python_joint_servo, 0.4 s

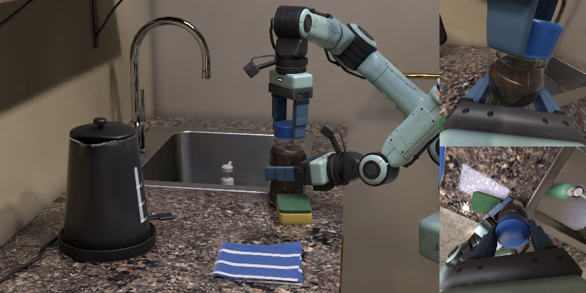R joints 64 30 99 84 -52 102 -148, 345 -290 331, 0 0 -100, -12 -99 0, 65. L joints -48 44 -9 107 141 42 10, 349 -306 241, 35 -92 -17, -94 -35 0, 81. Torso joints 285. Camera 1319 860 716, -55 -79 -27, -82 57 0
right.servo_j([1.110, 0.518, 1.722, 1.461, -0.904, 1.782, -2.586])
right.gripper.move(0.065)
left.servo_j([-0.830, 0.776, -0.155, 1.859, 2.464, 0.740, 0.169])
left.gripper.move(0.081)
torso.move(0.285)

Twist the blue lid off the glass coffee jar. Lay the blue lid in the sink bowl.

right.servo_j([1.102, 0.519, 1.728, 1.447, -0.905, 1.797, -2.628])
right.gripper.move(0.055)
left.servo_j([-0.831, 0.778, -0.153, 1.854, 2.462, 0.737, 0.171])
left.gripper.move(0.072)
